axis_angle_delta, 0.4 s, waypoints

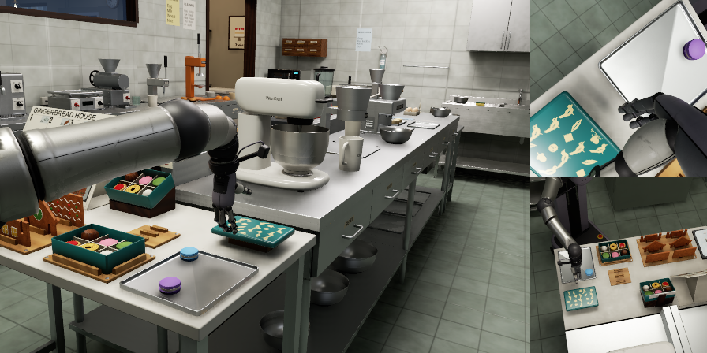R 591 -452 103, 65 -37 -67, -58 33 -74, 81, tips 13 -11 103, 18 89 104, 3 87 106, -11 85 104. Base. Camera -407 -485 441, 97 -2 -25, -1 -100 4

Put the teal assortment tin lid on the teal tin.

position: 0.1 -0.1 -1.2; rotation: 0.53 0.24 0.81 0.6; gripper: 6.3; thumb: 0.0 1.4 0.1; index: 0.0 -1.3 0.1; middle: 0.0 -1.1 0.0; ring: 0.0 -0.7 -0.2
base: 0.0 0.0 0.1
